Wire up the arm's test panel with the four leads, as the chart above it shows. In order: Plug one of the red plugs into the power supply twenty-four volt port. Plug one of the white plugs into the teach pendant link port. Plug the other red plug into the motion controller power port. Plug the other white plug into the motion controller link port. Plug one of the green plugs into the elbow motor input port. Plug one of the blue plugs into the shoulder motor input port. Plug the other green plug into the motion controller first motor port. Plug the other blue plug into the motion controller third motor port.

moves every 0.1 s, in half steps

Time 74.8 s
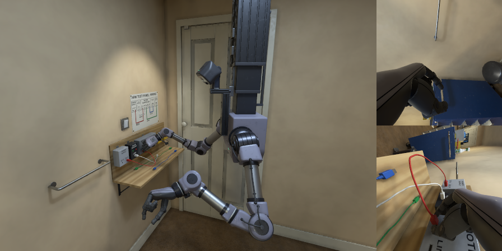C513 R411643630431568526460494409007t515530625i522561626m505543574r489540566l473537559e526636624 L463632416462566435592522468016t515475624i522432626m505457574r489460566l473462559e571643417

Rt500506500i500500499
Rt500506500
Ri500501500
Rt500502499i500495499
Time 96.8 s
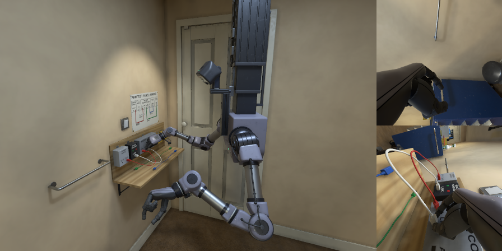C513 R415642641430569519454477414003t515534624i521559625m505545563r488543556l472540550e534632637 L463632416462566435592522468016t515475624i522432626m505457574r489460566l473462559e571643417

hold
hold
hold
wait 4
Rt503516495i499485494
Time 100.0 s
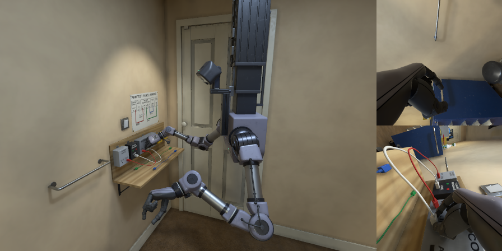C513 R413642642431570519454477414001t514535624i521558625m505545562r488543555l472540551e531631635 L463632416462566435592522468016t515475624i522432626m505457574r489460566l473462559e571643417

R502496499
hold
hold
Rt508531485i498469483
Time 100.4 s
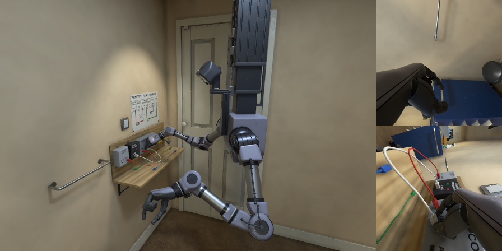C513 R413642642431570519454477414001t513535624i521558625m505545562r488543555l472540551e531631636 L463632416462566435592522468016t515475624i522432626m505457574r489460566l473462559e571643417

hold
hold
Rt504517494i499483493
R500496500t499500500i500499500
R498496499i500501500
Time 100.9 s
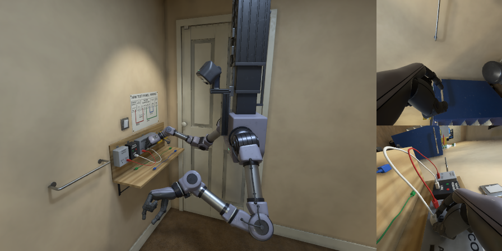C513 R413642642431570518454477414003t514534624i521559626m505545562r488543555l472540551e531631636 L463632416462566435592522468016t515475624i522432626m505457574r489460566l473462559e571643417

Rt500500499
R498496501t500500499i500501499
R500494500
R509488496t499496500i500504500m500500501r500500501
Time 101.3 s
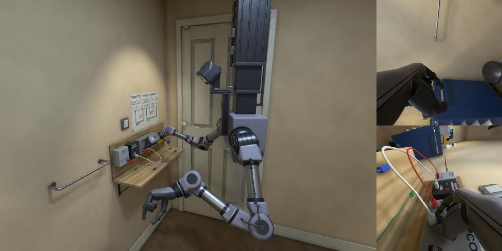C513 R413641642431570518454477414005t514532624i522561625m505545562r488543555l472540551e531631636 L463632416462566435592522468016t515475624i522432626m505457574r489460566l473462559e571643417

R526478491499500498500t500492500i501508500m500499505r500498505l500498504
R550470479500502494500t501493501i501506501m500499506r500497506l500499504
R573468465498504491500m500500506r500498507l500499505
R591486454498504491500m500500506r500499506l500499504
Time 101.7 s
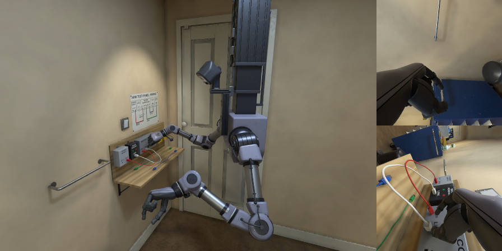C513 R422635638433572519452479415016t514525624i522568626m505544568r489540561l473539555e540630641 L463632416462566435592522468016t515475624i522432626m505457574r489460566l473462559e571643417

R596508449496502491500m500499505r500500504l500499504
R595532445496502491500m500499504
R592546444496502491500
R585560444496502491500r500500501
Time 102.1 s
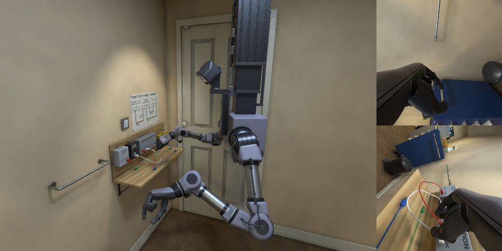C513 R442640627438576520449480416015t514525624i522567626m505543574r489540565l473538559e560627650 L463633416462566435592522468016t515475624i522432626m505457574r489460566l473462559e571642417

R580564448498502491500
R575570449498502491500
R571574450498502491500
R568578451496504493500
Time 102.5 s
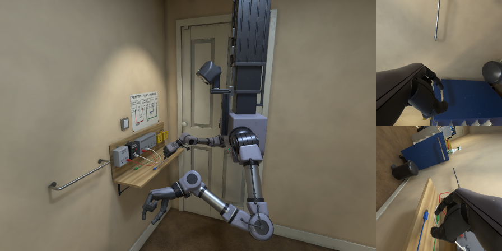C513 R458655616443580520446483418015t514525624i522567626m505543574r489540566l473538559e574632646 L463633416462566435592522468016t515475624i522432626m505457574r489460566l473462559e571643417

R569582449498504493500
R567582451498502491500
R564580452498502491500
R562582453498502491500
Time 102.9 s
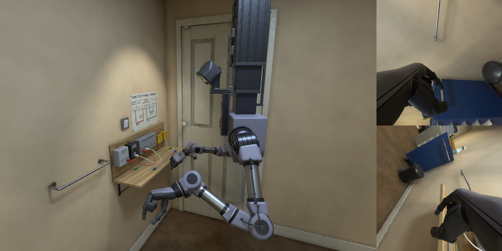C513 R472672606448583520443484419015t514525624i522567626m505543574r489540566l473538559e588645628 L463632416462566435592522468016t515475624i522432626m505457574r489460566l473462559e571643417

R562584453498502491500
R562586452496504491500
R562584453496504491500
R564584454496504491500
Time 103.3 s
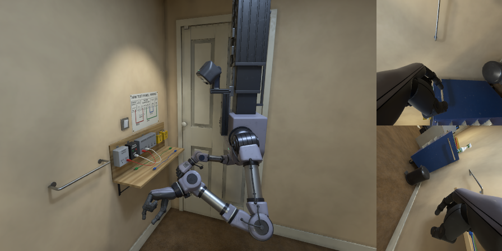C513 R485689596454586520440486421015t514525624i522567626m505543574r489540566l473538559e600651605 L463632416462566435592522468016t515475624i522432626m505457574r489460566l473462559e571643417

R565584455498504491500
R565580457498504491500
R564578460498502491500
R553562470498502493500
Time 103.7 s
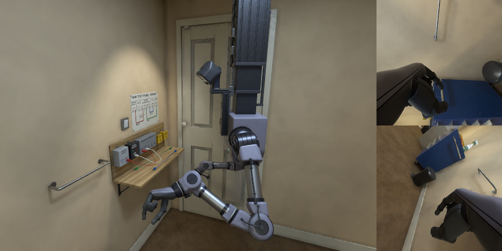C513 R498706587460589520438489423015t514525624i522567626m505543574r489540566l473538559e609650587 L463632416462566435592522468016t515475624i522432626m505457574r489460566l473462559e571643417

R539544480497502495500
R520522489
hold
hold
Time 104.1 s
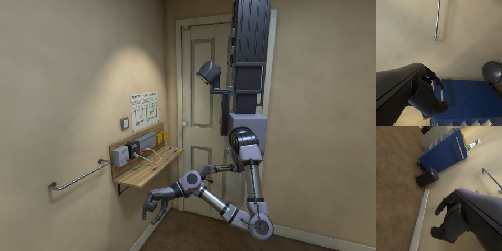C513 R504712584461590519437489423015t514525624i522567626m505543574r489540566l473538559e612649583 L463632416462566435592522468016t515475624i522432626m505457574r489460566l473462559e571643417

hold
hold
hold
R499498502
hold
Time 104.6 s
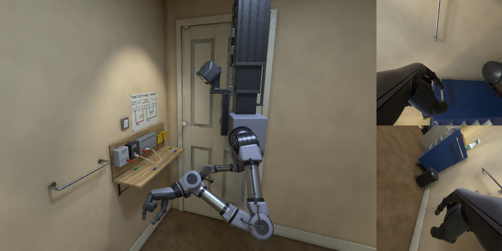C513 R503712584462590519437489423015t514525624i522567626m505543574r489540566l473538559e612649583 L463632416462566435592522468016t515475624i522432626m505457574r489460566l473462559e571643417

hold
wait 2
B500498496
B501495488
B502492479
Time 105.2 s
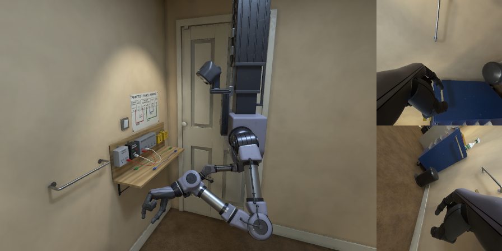C513 R504712585462590519436489424015t514525624i522567626m505543574r489540566l473538559e613649584 L461632418461566436592522466016t515475624i522432626m505457574r489460566l473462559e570643418

B503488471
B504485463
B504482455
B504479447
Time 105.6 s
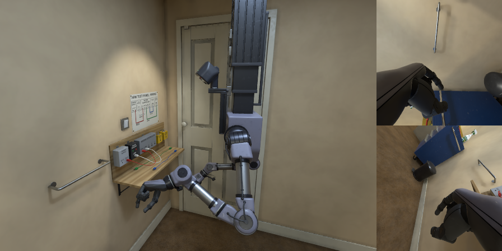C513 R509712599464590523428489431015t514525624i522567626m505543574r489540566l473538559e617649586 L449632437454566440588522457016t515475624i522432626m505457574r489460566l473462559e557643426

B505476440
B506473435
B506470429
B506469424
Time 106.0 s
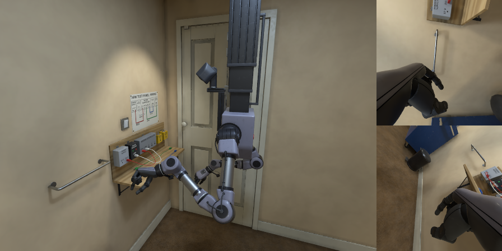C513 R522712621469590529417489445015t514525624i522567626m505543574r489540566l473538559e626649589 L433632472444566449579522442016t515475624i522432626m505457574r489460566l473462559e537643442

B506467419
B506466416
B506465415
B506464413
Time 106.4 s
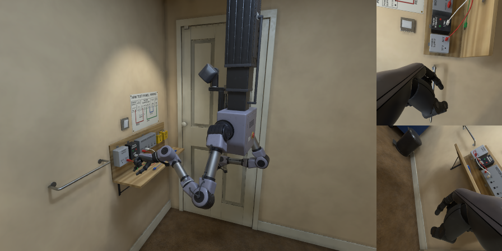C513 R544712646477590536406489467015t514525624i522567626m505543574r489540566l473538559e638649590 L423632523434566464562522425016t515475624i522432626m505457574r489460566l473462559e517643469

B506465414
B506465413
B507465413
B507466417
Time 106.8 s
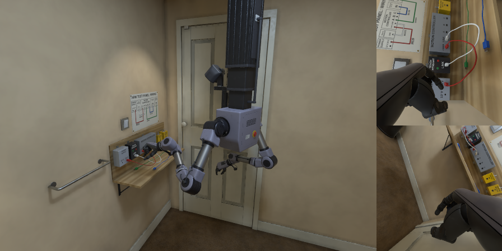C513 R574712665486590541401489491015t514525624i522567626m505543574r489540566l473538559e650649588 L425632576427566481542522412016t515475624i522432626m505457574r489460566l473462559e503643501

B506467421
B505469424
B505471428
B506473432
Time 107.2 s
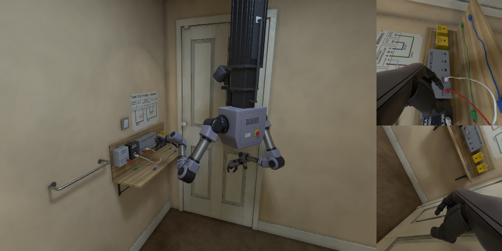C513 R603712676496590542401489513015t514525624i522567626m505543574r489540566l473538559e660649583 L439632622425566498521522405016t515475624i522432626m505457574r489460566l473462559e497643531

B505476440
B505478446
B504481454
B504484462
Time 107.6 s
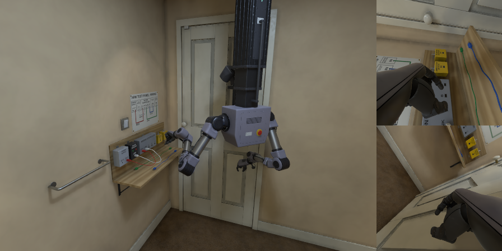C513 R625712680502590543405489528015t514525624i522567626m505543574r489540566l473538559e666649579 L454633652425566510506522403016t515475624i522432626m505457574r489460566l473462559e497643553

B503488470
B502491478
B501495487
hold
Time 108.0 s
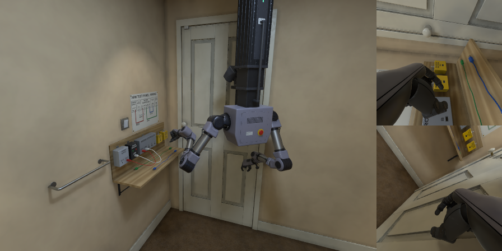C513 R634712680505590542407489535015t514525624i522567626m505543574r489540566l473538559e669649577 L462632664426566515499522402016t515475624i522432626m505457574r489460566l473462559e498643562

hold
L497506512500506500500t500501500i500499500
L498516529499514502500t500504500i500496500
L496528551499524502500
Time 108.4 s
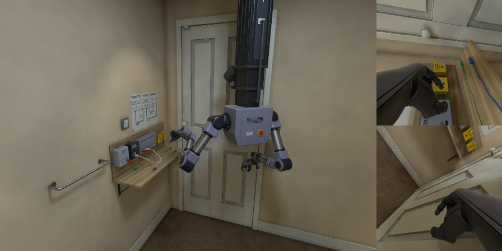C513 R634712680505590542407489535015t514525624i522567626m505543574r489540566l473538559e668649577 L461634667427565518495521402017t515476624i522431626m505457574r489460566l473462559e499643563

L492536569499532502500
L488540578499536502500
L485542579499538504500
L485542579499540504500
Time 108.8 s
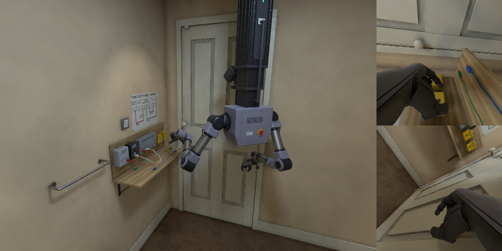C513 R634712680506590543407489535015t514525624i522567626m505543574r489540566l473538559e668649577 L460642683432564535471520406021t514479624i523428626m505457574r489460566l473462559e500646571

L485540579499540502500
L484538577499540502500
L484538575499540502500
L484538570499540502500
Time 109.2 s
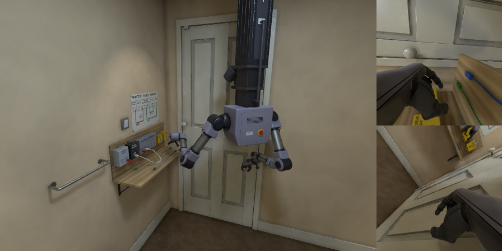C513 R634712680506590543407489535015t514525624i522567626m505543574r489540566l473538559e668649577 L457650699443564552446518418021t514479624i523428626m505457574r489460566l473462559e498646583

L484538570499542502500
L485536564499540502500
L488536563499540502500
L489534557500540500500
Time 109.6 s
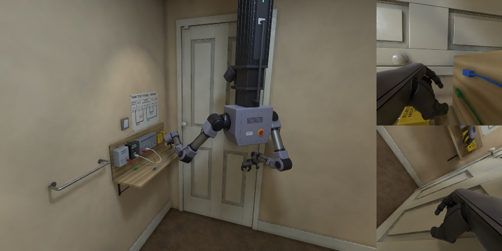C513 R634712680506590543407489535015t514525624i522567626m505543574r489540566l473538559e668649577 L454658713458563565425517436021t514479624i523428626m505457574r489460566l473462559e495641598

L491534554500538500500
L493526540499530502500
L498520529499522502500
L500510513
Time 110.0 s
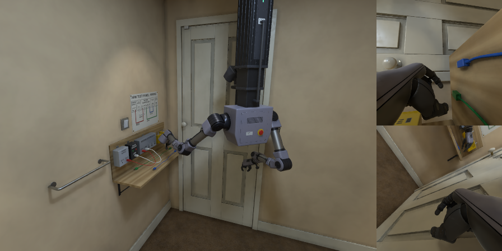C513 R634712680506590543407489535015t514525624i522567626m505543574r489540566l473538559e668649577 L454664723473562573413516454021t514479624i523428626m505457574r489460566l473462559e492633614

L501504504498504499500
hold
hold
hold
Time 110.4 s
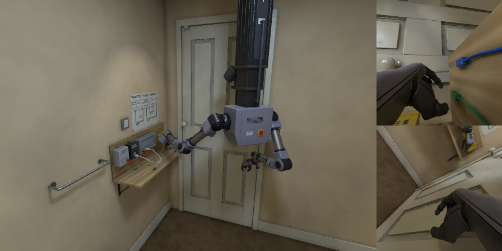C513 R634712680506590542407489535015t514525624i522567626m505543574r489540566l473538559e668649577 L454664723475563573412516456021t514479624i523428626m505457574r489460566l473462559e492632615

hold
hold
hold
L502500501
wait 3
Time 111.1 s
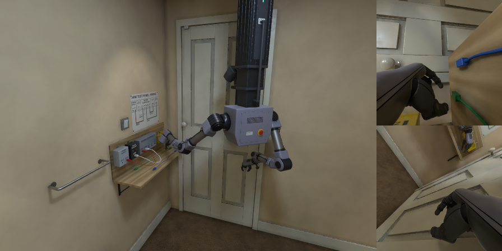C513 R634712680506590542407489535015t514525624i522567626m505543574r489540566l473538559e668649577 L454664723475563573412516456021t514479624i523428626m505457574r489460566l473462559e493633615

L499512502
L498524506
L498530508
L498528508
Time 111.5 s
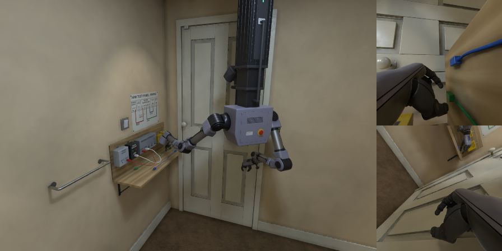C513 R634712680506590542407489535015t514525624i522567626m505543574r489540566l473538559e668649577 L454669724475563573412516456021t514479624i523428626m505457574r489460566l473462559e493632617

L498522508
L498518506
L499510504
hold
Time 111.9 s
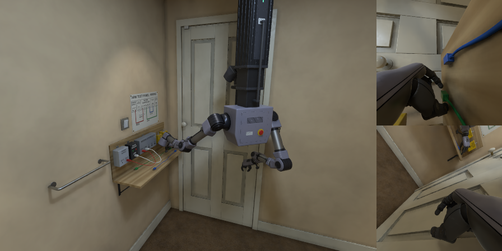C513 R634712680506590542407489535015t514525624i522567626m505543574r489540566l473538559e668649577 L454672725475563573412516456021t514479624i523428626m505457574r489460566l473462559e494631620

hold
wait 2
Lt501496500i500503500
Lt501495500i500505500
hold
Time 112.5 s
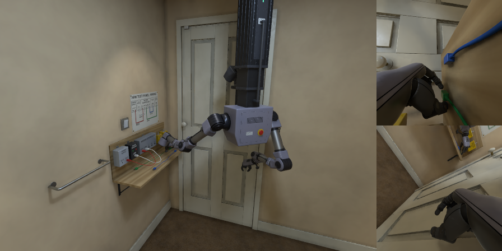C513 R634712680506590542407489535015t514525624i522567626m505543574r489540566l473538559e668649577 L453672725475563573412516456016t515475624i522432626m505457574r489460566l473462559e494631620

Lt500496500i500505500
Lt500497500i500505500
Lt500497500i500505500
Lt500497500i500506500
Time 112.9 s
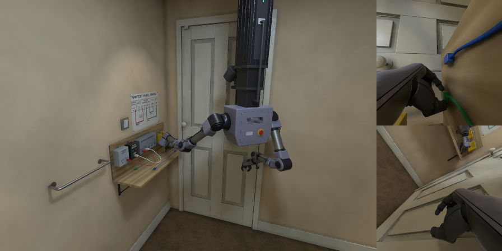C513 R634712680506590542407489535015t514525624i522567626m505543574r489540566l473538559e668649577 L453672725475563573412516456010t515472624i522437626m505457574r489460566l473462559e494631620

Lt500496500i500506500
Lt500496500i500506500
Lt500499500i500503499
Lt501493498i500508497m500500499r500500498l500500499
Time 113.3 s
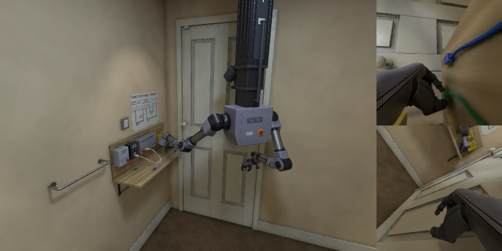C513 R634712680506590542407489535015t514525624i522567626m505543574r489540566l473538559e668649577 L453672725475563573412516456007t515471625i522441626m505457574r489460566l473462559e494631620

Lt501487496i499513494m500500497r500500497l500500497
Lt502485495i499514494
Lt502485496i499514495m500500497r500500497
Lm500500497r500500497l500500498
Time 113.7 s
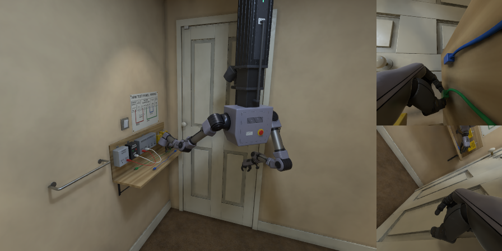C513 R634712680506590542407489535015t514525624i522567626m505543574r489540566l473538559e668649577 L453672725475563573412516456003t514468624i521443625m505457570r489460562l473462557e494631620

Lt503486496m500500497l500500498
Li499514494m500500497r500500497l500500498
Lm500500497l500499498
Lm500500497r500499497l500499498
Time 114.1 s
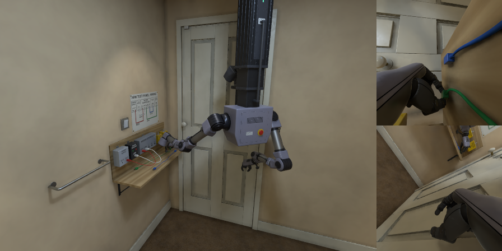C513 R634712680506590542407489535015t514525624i522567626m505543574r489540566l473538559e668649577 L453672725475563573412516456003t514468624i521443625m505456567r489460559l473462554e494631620

hold
Lt504486496m500500497r500499498l500499498
hold
hold
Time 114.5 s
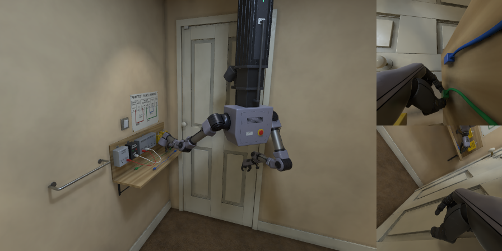C513 R634712680506590542407489535015t514525624i522567626m505543574r489540566l473538559e668649577 L453672725475563573412516456003t514468624i521443625m505456563r488459557l472460552e494631620

Lm500499499r500499499l500499499
hold
hold
hold
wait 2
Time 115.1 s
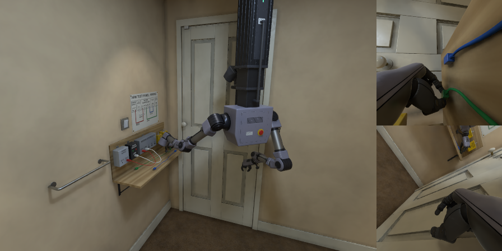C513 R634712680506590542407489535015t514525624i522567626m505543574r489540566l473538559e668649577 L453672725475563573412516456003t514468624i521443625m505455563r488458556l472460551e494631620

hold
hold
hold
hold
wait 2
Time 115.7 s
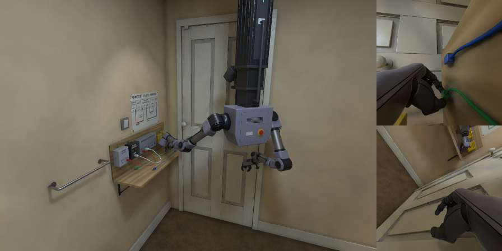C513 R634712680506590542407489535015t514525624i522567626m505543574r489540566l473538559e668649577 L453672725475563573412516456003t514468624i521443625m505455563r488458556l472460551e494631620

hold
hold
hold
Lt505486496i499513495r500499500
hold
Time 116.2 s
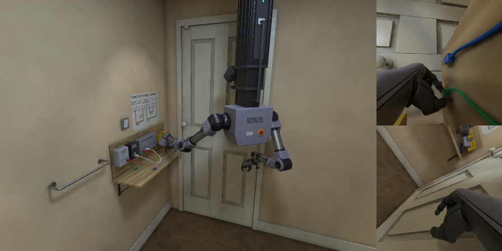C513 R634712680506590542407489535015t514525624i522567626m505543574r489540566l473538559e668649577 L453672725475563573412516456003t514468624i521443625m505455563r488458556l472460551e494631620

hold
hold
hold
hold
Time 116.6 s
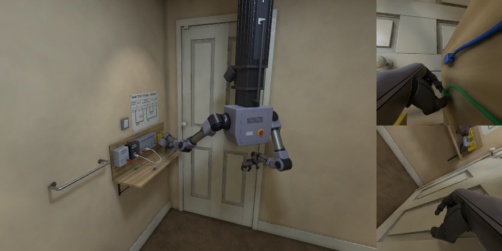C513 R634712680506590542407489535015t514525624i522567626m505543574r489540566l473538559e668649577 L453672725475563573412516456004t516468624i521443625m505455563r488457556l472460551e494631620

hold
Lt502486495
hold
L502496501501498498500
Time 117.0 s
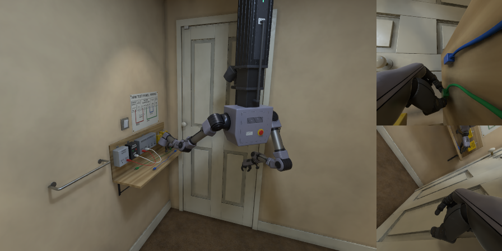C513 R634712680506590542407489535015t514525624i522567626m505543574r489540566l473538559e668649577 L453672725475563573412516456004t516468624i521443625m505455563r488457556l472460551e494631620

L503484505501492498500
L505466510501484496500
L511442518502474494500
L516418523502464492500
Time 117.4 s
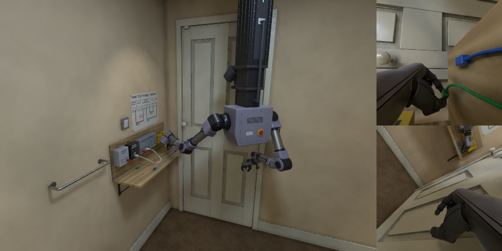C513 R634712680506590542407489535015t514525624i522567626m505543574r489540566l473538559e668649577 L454665727469564571418519446004t515468624i521443625m505455563r488457556l472460551e496634617

L518402524502462492500
L518392524502460492500
L516384523502458492500
L516384523500458492500
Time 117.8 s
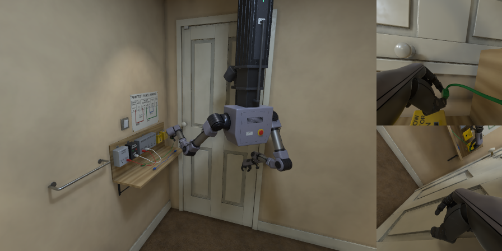C513 R634712680506590542407489535015t514525624i522567626m505543574r489540566l473538559e668649577 L457644732454565560437524426004t515468624i521443625m505455563r488457556l472460551e503638620

L515386521500458494500
L512398516499458498500
L509412511498458499500
L505438506498458499500
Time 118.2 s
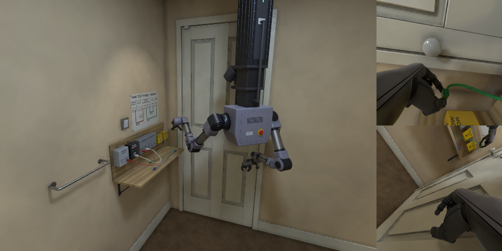C513 R634712680506590543407489535015t514525624i522567626m505543574r489540566l473538559e668649577 L459623734441567545461525411004t515468624i521443625m505455563r488457556l472460551e513635633

L497478497498458501500
L488522490499460504500
L477566485498466506500
L473588484498472506500
